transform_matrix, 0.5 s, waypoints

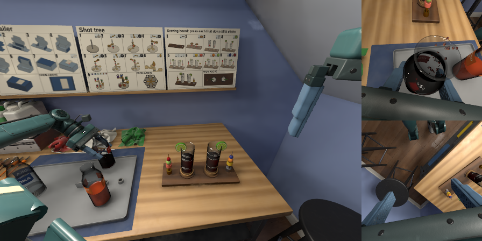R 337 -101 406, 0 0 -100, 0 100 0, 110. L 366 529 120, 25 -66 -71, -95 -29 -7, 56. Base. Head 26 29. Camera 111 40 509, 79 38 -48, 43 -90 0
right matrix: -1.000 0.001 0.000 0.337 0.001 1.000 0.003 -0.101 0.000 0.003 -1.000 0.406; gripper: 0.110
left matrix: 0.162 -0.955 0.249 0.366 -0.695 -0.289 -0.659 0.529 0.701 -0.066 -0.710 0.120; gripper: 0.056
base: 0.000 0.000 0.000
head: 0.450 0.499

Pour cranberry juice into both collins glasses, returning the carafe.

right matrix: -1.000 0.001 0.000 0.337 0.001 1.000 0.002 -0.101 0.000 0.002 -1.000 0.406
left matrix: 0.205 -0.951 0.232 0.347 -0.637 -0.310 -0.706 0.556 0.743 -0.003 -0.669 0.097; gripper: 0.046
